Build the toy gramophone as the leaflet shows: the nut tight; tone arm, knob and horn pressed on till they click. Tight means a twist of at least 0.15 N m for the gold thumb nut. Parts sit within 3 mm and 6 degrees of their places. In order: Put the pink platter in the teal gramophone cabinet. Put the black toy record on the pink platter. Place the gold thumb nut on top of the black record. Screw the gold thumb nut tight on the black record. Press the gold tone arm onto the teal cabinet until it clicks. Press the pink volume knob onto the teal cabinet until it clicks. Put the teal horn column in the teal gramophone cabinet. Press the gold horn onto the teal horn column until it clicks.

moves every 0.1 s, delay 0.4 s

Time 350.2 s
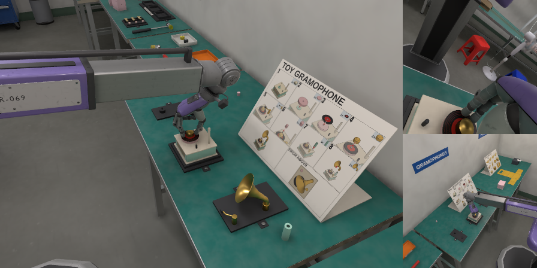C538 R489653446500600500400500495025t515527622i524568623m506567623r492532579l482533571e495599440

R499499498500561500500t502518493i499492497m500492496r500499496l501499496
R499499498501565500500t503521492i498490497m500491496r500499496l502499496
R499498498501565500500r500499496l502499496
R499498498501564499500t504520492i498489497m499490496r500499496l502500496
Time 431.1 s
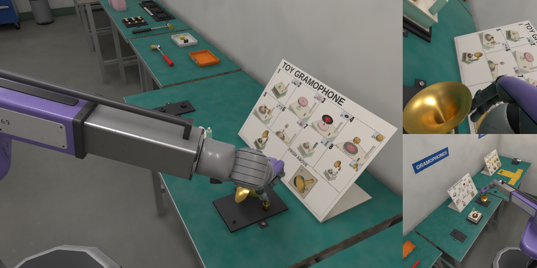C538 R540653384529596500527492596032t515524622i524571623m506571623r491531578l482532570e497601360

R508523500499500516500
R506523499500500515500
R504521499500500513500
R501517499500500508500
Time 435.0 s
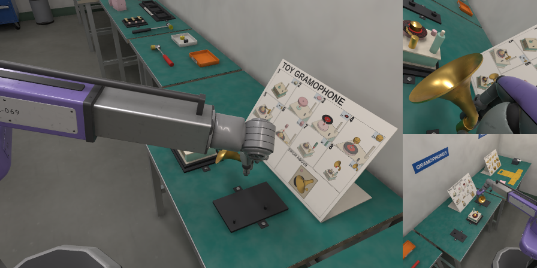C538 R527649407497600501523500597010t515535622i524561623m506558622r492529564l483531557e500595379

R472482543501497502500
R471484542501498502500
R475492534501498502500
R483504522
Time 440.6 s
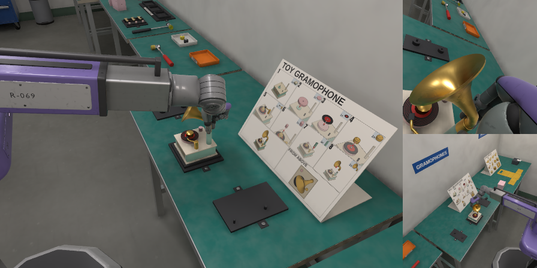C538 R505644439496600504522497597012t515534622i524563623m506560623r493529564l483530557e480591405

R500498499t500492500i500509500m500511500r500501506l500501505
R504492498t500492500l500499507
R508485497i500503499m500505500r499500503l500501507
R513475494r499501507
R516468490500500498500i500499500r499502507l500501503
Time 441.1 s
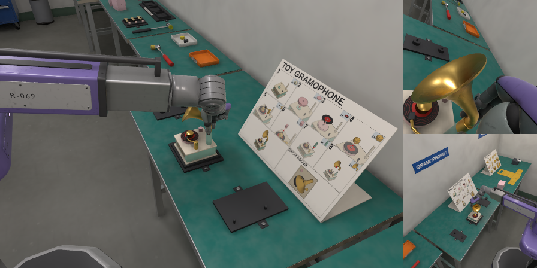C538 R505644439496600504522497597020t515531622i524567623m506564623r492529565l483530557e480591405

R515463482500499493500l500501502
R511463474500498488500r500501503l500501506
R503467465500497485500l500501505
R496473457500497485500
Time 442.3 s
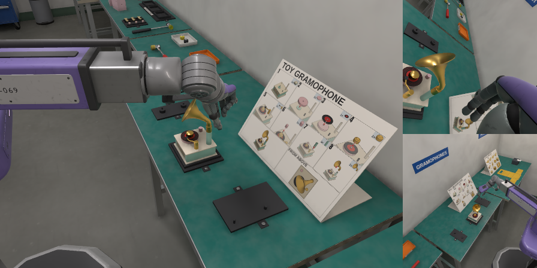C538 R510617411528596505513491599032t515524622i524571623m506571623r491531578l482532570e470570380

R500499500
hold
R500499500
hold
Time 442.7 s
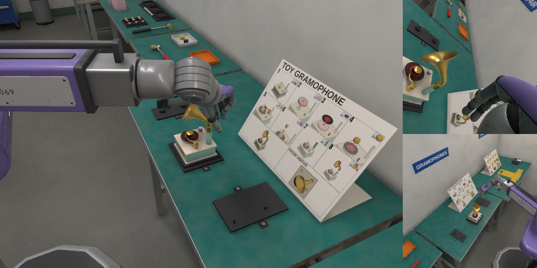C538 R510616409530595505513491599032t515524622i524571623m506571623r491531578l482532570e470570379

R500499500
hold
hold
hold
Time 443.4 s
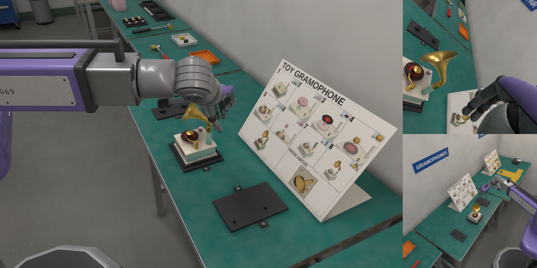C538 R510616409530595505513491599032t515524622i524571623m506571623r491531578l482532570e470570380

done
